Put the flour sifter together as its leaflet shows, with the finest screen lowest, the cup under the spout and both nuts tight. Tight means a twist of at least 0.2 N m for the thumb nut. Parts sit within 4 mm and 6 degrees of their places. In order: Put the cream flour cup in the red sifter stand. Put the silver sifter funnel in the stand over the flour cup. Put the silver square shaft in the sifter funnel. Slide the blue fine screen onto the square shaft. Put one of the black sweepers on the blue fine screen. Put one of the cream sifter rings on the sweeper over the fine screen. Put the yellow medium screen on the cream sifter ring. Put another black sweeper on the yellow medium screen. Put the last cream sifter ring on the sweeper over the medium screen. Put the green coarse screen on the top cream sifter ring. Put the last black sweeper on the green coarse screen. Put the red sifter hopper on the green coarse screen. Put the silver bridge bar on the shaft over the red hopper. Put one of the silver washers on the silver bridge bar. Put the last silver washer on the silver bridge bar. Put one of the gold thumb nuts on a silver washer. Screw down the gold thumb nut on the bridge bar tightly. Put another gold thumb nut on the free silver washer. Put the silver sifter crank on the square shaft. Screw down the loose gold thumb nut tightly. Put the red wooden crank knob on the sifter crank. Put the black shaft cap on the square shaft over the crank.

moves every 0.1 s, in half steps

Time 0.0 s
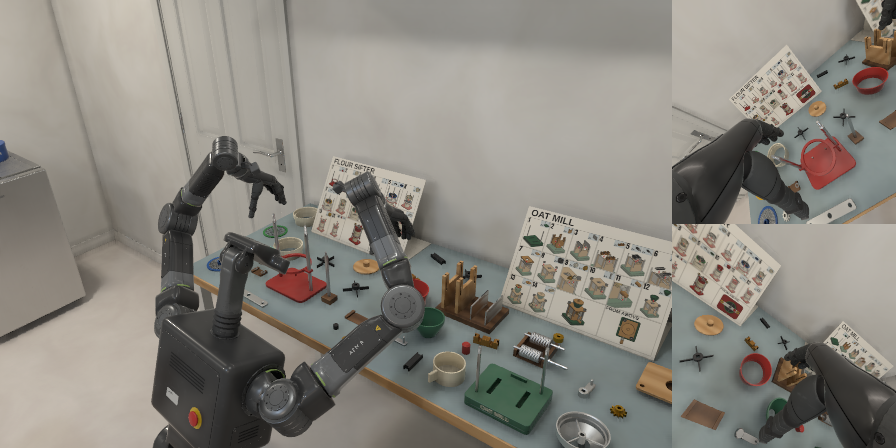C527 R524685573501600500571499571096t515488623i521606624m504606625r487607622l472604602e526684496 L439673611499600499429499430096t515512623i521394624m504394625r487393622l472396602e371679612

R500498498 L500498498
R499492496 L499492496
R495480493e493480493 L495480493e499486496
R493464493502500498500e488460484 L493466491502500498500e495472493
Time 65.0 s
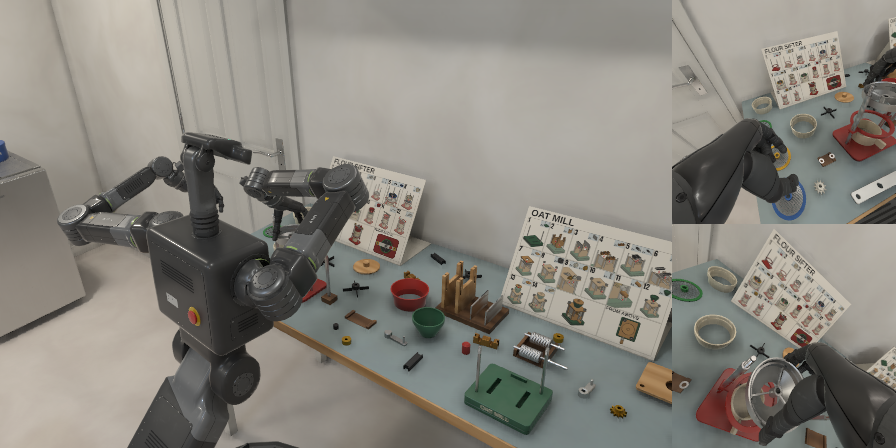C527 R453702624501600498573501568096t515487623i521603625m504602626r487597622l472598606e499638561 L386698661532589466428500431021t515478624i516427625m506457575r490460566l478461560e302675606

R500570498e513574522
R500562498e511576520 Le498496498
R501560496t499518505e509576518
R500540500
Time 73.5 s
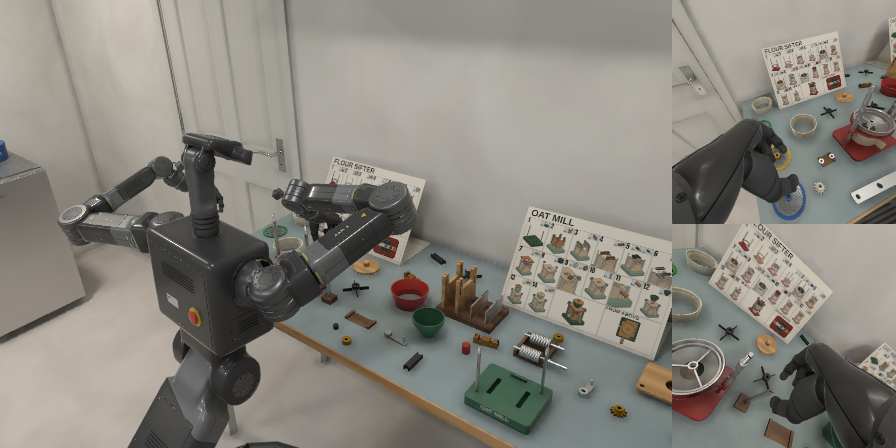C527 R480699601501600501566499575015t515525625i516567626m506544574r490540566l479539560e525639532 L386698661532588466428500431021t515478624i516427625m506457575r490460566l478461560e302675606

Rt501509498i501490497m500500498r500501498l500501498
Rt500501500i500498500m501500500r500501500l500500499
R502500498i499503501m500500501
Rt499497501r500500501l500500501
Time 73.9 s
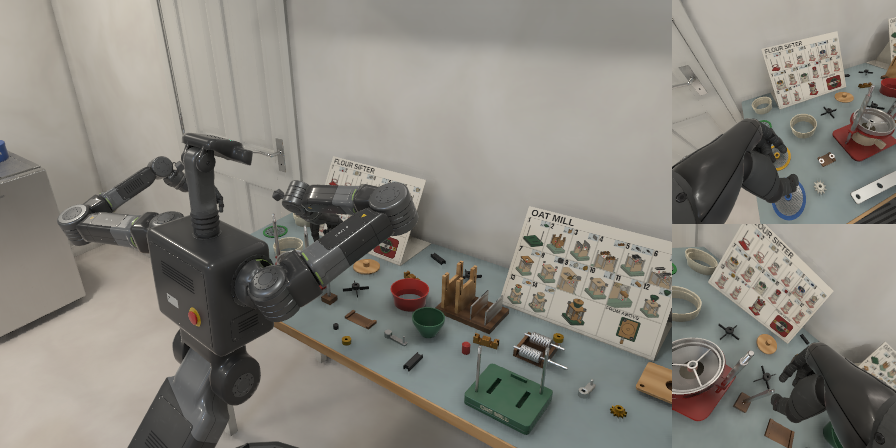C527 R481700601501600501566499575011t516528624i515565626m506543574r490541566l479539559e526640532 L386698661532588466428500431021t515478624i516427625m506457575r490460566l478461560e302675606

hold
hold
R502504500
R502510498
R502520498
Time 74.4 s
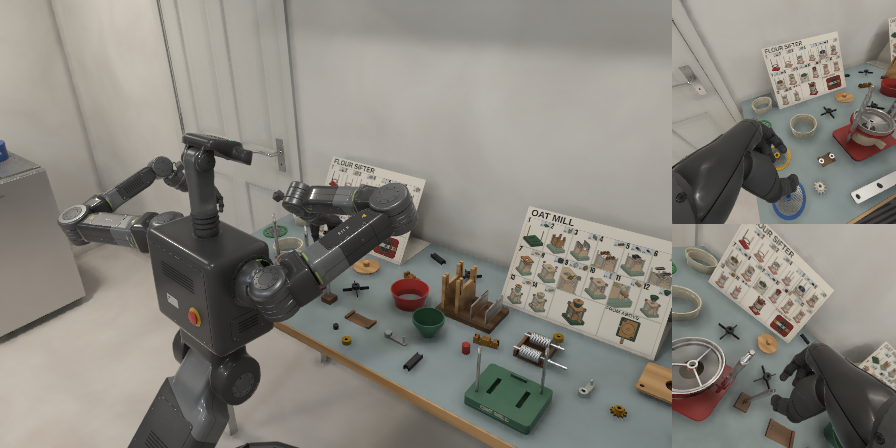C527 R481701601501600501566499575012t515527624i515566626m506544575r490540566l479539560e526640532 L386698661532588466428500431021t515478624i516427625m506457575r490460566l478461560e302675606

R504528499
R504534499
R502534498498498498500
R502530498
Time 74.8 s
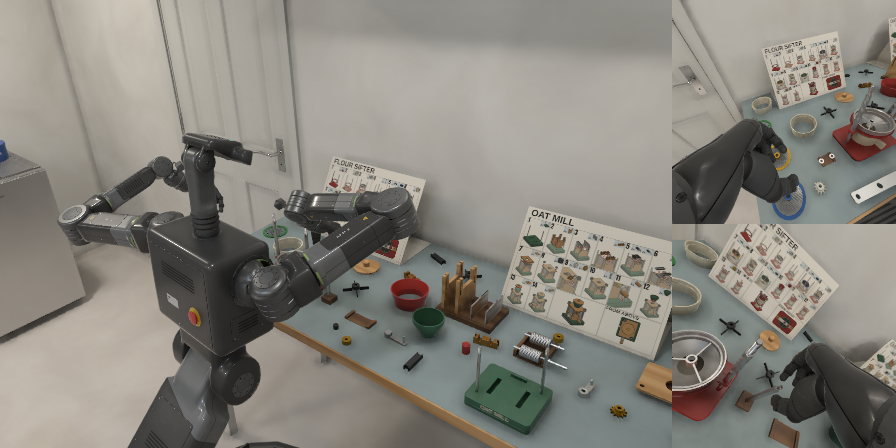C527 R481707601502600500566499575012t515527624i515566626m506544575r490540566l479539560e526644533 L386698661532589466428500431021t515478624i516427625m506457575r490460566l478461560e302675606

R502524500
R502516500
R502510498
R502504498
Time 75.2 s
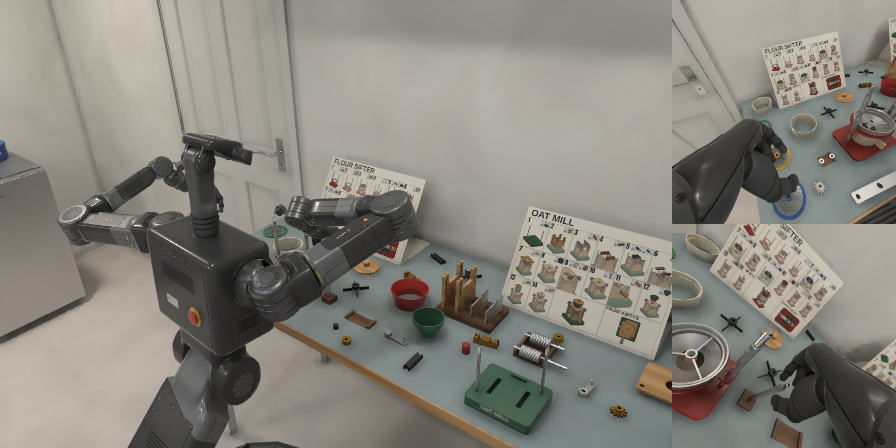C527 R481711601502600500566499575012t515527624i515566626m506544575r490540566l479539560e527646534 L386698661532588466428500431021t515478624i516427625m506457575r490460566l478461560e302675606

hold
hold
Rt500503500i500495500
Rt500505500i501493500
Rt500505500i501493500
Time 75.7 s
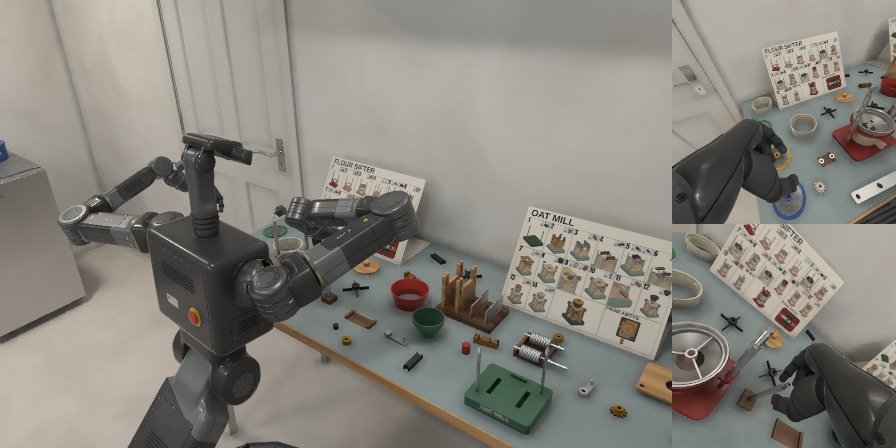C527 R481712601502600500566499575009t515529624i515562626m506544575r490540566l479539560e527646534 L386698661532588466428500431021t515478624i516427625m506457575r490460566l478461560e302675606

Rt500505500i501493500
Rt500504500i501493500
Rt500504500i501493499
Rt500504500i501494499
